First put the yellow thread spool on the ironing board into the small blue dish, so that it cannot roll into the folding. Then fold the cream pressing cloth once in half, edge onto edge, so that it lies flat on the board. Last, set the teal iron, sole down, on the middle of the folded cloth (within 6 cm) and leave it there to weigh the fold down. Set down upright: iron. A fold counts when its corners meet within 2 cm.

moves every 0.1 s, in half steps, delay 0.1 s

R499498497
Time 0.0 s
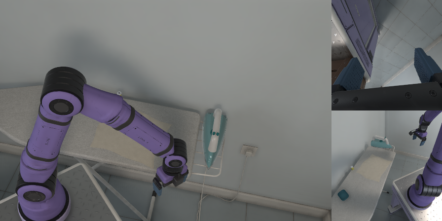C550 R524819429499600500582500557094e445702426

R494502513500502500500
R487508536500506500496
R477514562500508500500
R470516581500512500497
R468518591500516500500
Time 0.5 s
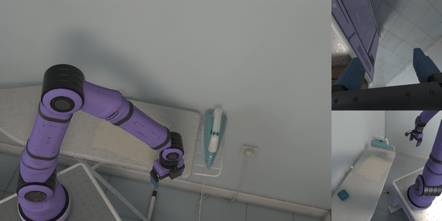C550 R521822439499600500585501553087e445702428

R465520596502518501497
R465522596503518499500
R465520596501518498496
R465520596500520500500
R466520599502522501496
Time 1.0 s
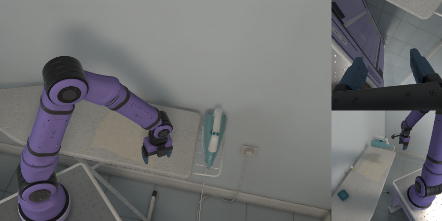C550 R511827466500600500593500537080e444703437

R467520597502522501500
R465520596500522500496
R464520596500524500500e512512541
R465520598503524499496
R467520597503524499500
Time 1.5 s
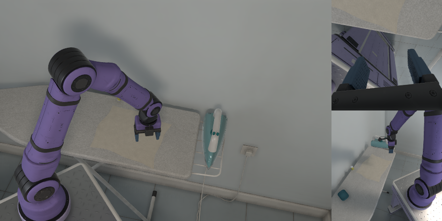C550 R502834493500600500599500516068e447705449

R465520596500524500497
R465520596500524500500
R465520596502522501497
R465520596502522501500
R466518595502522501500
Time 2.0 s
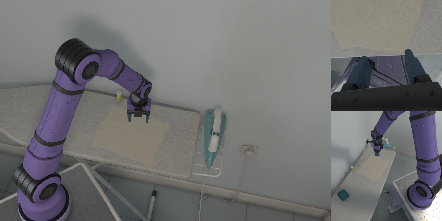C550 R492840520500600500600500494062e448711465

R465518598501522498500
R465518596501520498500
R464520596502518501500
R465520596502518501497
R466518595501516498497
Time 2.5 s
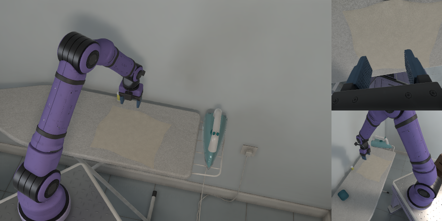C550 R482846547500600500597500474062e446719484

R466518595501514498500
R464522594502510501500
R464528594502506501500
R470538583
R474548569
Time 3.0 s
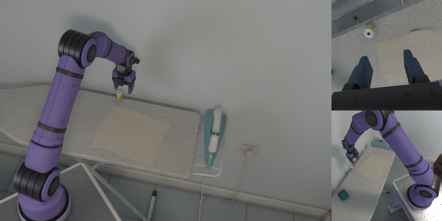C550 R473853573500600500594500465059e441731501

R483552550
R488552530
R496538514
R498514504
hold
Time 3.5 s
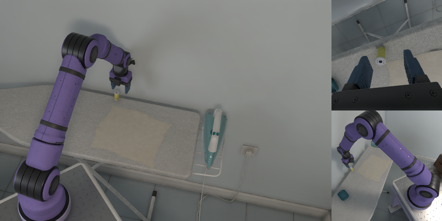C550 R469866584500600500594500465059e441744513

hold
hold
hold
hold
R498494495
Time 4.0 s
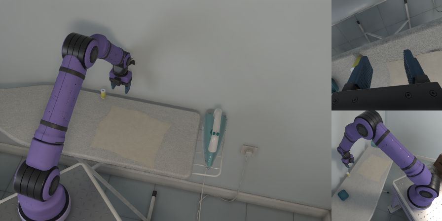C550 R469866584500600500594500465059e441744513

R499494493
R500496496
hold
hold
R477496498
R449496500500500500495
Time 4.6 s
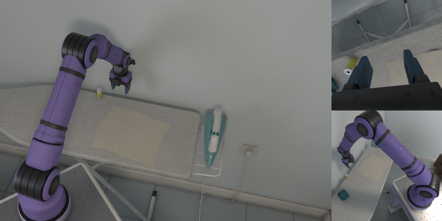C550 R469865583500600500594500465059e441743513

R426496503
R413500501e459488503
R413508501500498500500
R424518502
R452534499
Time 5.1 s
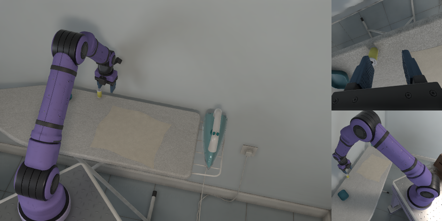C550 R450866584500600500594500465054e431741514

R478544496500500500497
R493542497
R498530499
R501514498
hold
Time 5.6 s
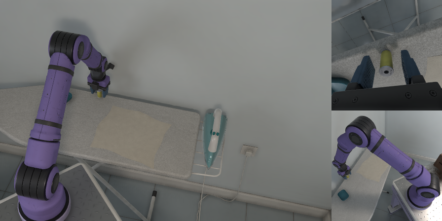C550 R443876584500600499594500466051e428747519

hold
R499496497502500501463
hold
hold
hold
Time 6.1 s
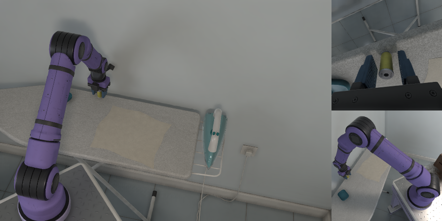C550 R443877584500600500594500466030e428747519

hold
hold
hold
R501498498500500500490
hold
R499496497
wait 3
R499470497
R495442497
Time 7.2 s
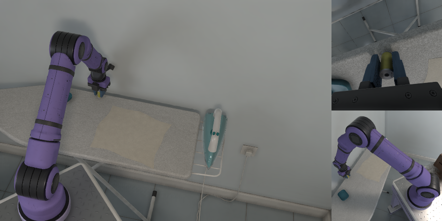C550 R443877584500600500594500466022e428747519

R470428493
R442432488
R415454484
R398480483
R390494481
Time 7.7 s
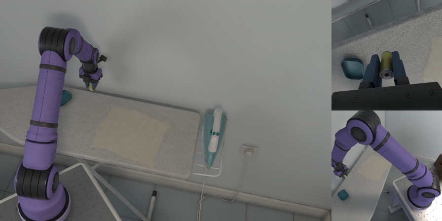C550 R435863583500600500594500466022e420736511

R392496480
R401498480
R415502484
R437514488
R460524492
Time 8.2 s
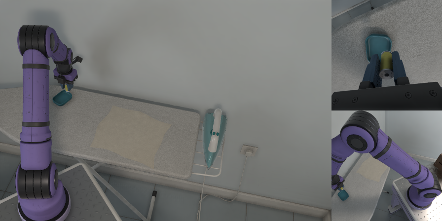C550 R405862577500600500594500466022e404733509

R483516494
R495504496
R499498497
hold
R501500498
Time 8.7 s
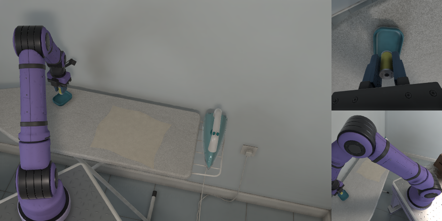C550 R399866576500600500594500466022e401735510

R501514498
R501530498
R499536497
R500532496
R500524496
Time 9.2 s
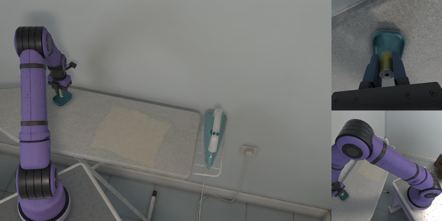C550 R399872576500600500594500466022e401738513

R501516498500500500520
hold
hold
hold
R499498497
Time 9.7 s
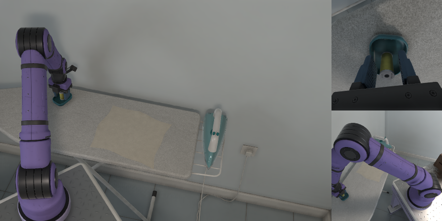C550 R399876576500600500594500466042e401741516

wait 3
R502470496
R508444493
R529436476
R555444459500500500503
R577462446
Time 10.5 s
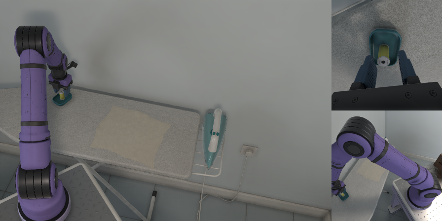C550 R401869575500600500594500466042e403735510

R587486437500500500506
R591496434
R591498434500500500505
R591498434
R591498434500500500504
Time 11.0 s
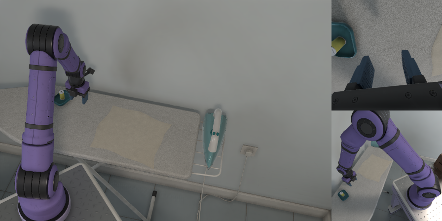C550 R425863559500600500594501466053e417726501

R589500434
R585508438
R568528450
R548546463499500497500
R528550478
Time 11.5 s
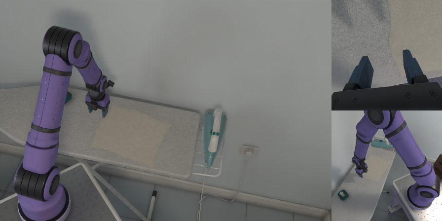C550 R448866543499600500594501466057e432724496

R515542487
R505524494
hold
R499498497
hold
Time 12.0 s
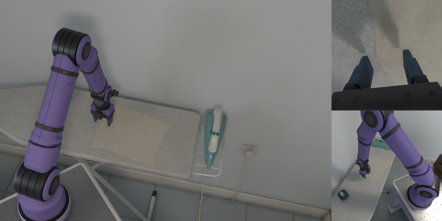C550 R452875540500600500594500466057e437730502

hold
R502502496
R502506496
R502508496
R504508495
R504508495
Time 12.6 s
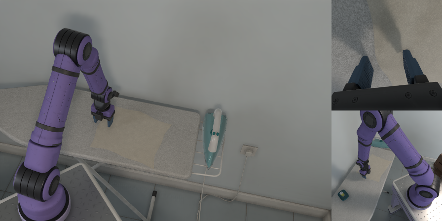C550 R453877540500600500594500466057e437731503

R504508495
R502508496
R502508496
R499508497
R499508497
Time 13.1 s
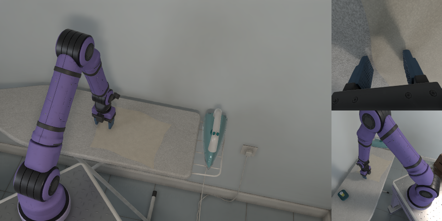C550 R454880540500600500594500466057e439733504

R499508497
R500508496
R499510497
R499498497
hold
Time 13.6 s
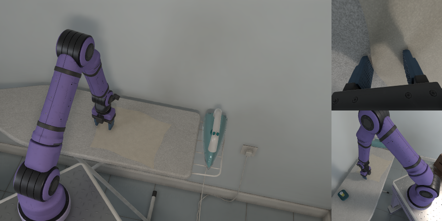C550 R454882540501600500594499466057e439734506

hold
hold
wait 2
R504500495
R507502494502500501493
R510502494
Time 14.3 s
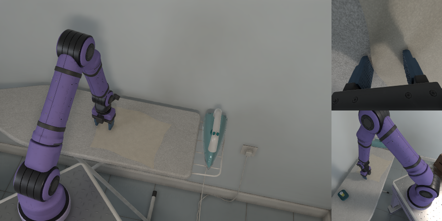C550 R454882540500600500594499466056e439734505

R510502494500500500490
R510502494
R510502494502500501490
R512502494502500501490
R509502495500500500494
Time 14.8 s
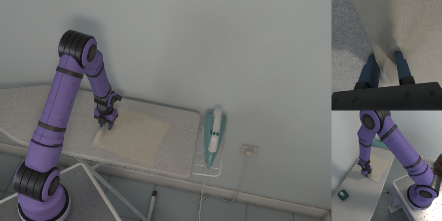C550 R456882539500600500594500466030e441734505

R510502494
R511502492502500501490
R511502492502500501490
R510502494500500500490
R504498495500500500490
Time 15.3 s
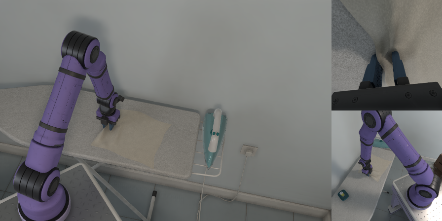C550 R459882538500600500594500466020e443734504

R502496496500500500490
R499496497500500500495
R499496497502500501495
hold
hold
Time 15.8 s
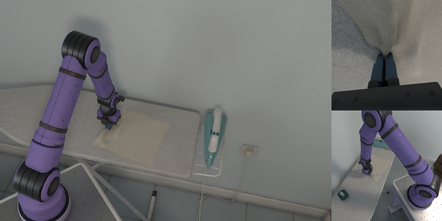C550 R459881538500600500594500466003e444734503

hold
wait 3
R510478494
R523460489
R545460479
R563472474
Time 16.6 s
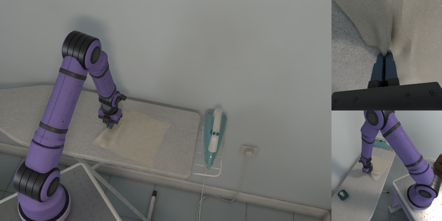C550 R462877537500600500594500466003e445731500

R573482472
R575492471
R577498472
R579500473498500499500
R576502474
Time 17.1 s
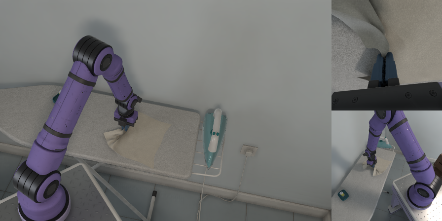C550 R481874531500600501594501466003e457730492

R576506474
R573512472
R569516471
R561514474
R550508477
